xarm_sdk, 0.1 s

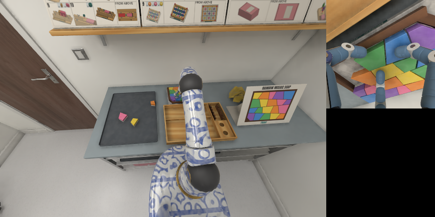R 656 -59 49, 5 0 -100, 86 52 4, 53, tips 0 -34 135, 29 17 136, -32 18 140. Base. Camera 14 147 745, 61 -4 -79, -6 -100 0
arm.set_servo_cartesian([655.8, -59.1, 49.2, 177.8, 1.6, 121.1])
arm.set_gripper_position(320)
arm.move_thumb(0.0, -33.7, 135.0)
arm.move_index(29.1, 17.1, 135.7)
arm.move_middle(-32.1, 18.1, 139.8)
base.move(0.0, 0.0, 0.0)

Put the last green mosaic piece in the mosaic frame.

arm.set_servo_cartesian([654.9, -58.0, 56.9, 178.2, 1.3, 121.1])
arm.set_gripper_position(353)
arm.move_thumb(0.0, -34.8, 136.0)
arm.move_index(30.0, 17.0, 135.6)
arm.move_middle(-37.6, 21.4, 140.9)
base.move(0.0, -0.1, 0.0)
